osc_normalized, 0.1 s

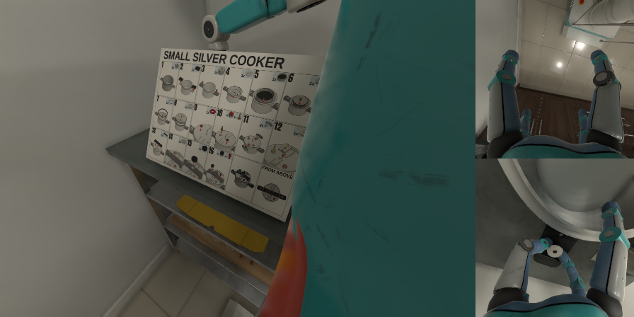R 497 -597 92, 0 -1 -100, 35 94 -1, 16, tips 0 -14 123, 85 0 117, 0 15 123, -85 0 117. L 300 298 167, 0 0 -100, -50 -87 0, 126, tips 0 73 123, 73 0 123, 0 -73 123, -73 0 123. Base. Head -60 38. Camera 119 -75 293, 39 -68 -62, -87 -50 0

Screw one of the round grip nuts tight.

[0.000, 0.000, 0.000, 0.000, 0.000, 0.000, 0.98, 0.000, 0.000, 0.000, -0.011, 0.000, 0.004, 0.000, 0.000, 0.000, 0.011, 0.000, 0.004, 0.000, 0.000, 0.000, 0.000, 0.000, 0.000, -1.00, 0.000, 0.000, 0.000, 0.000, 0.000, 0.000, 0.000, 0.000, 0.000, 0.000, 0.000, 0.000, 0.000, 0.000, 0.000, 0.000, 0.000]
